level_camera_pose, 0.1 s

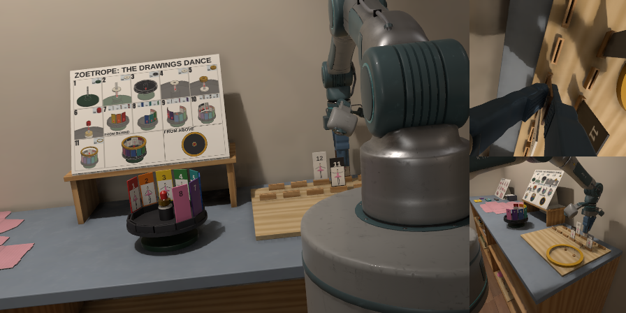R 261 401 1458, 0 100 0, 0 0 -100, 2. Base. Camera 1213, -3 23 97, 99 11 0
R565600615500600500500500400002 B500500500

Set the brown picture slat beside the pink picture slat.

R565600615500600500500500400000
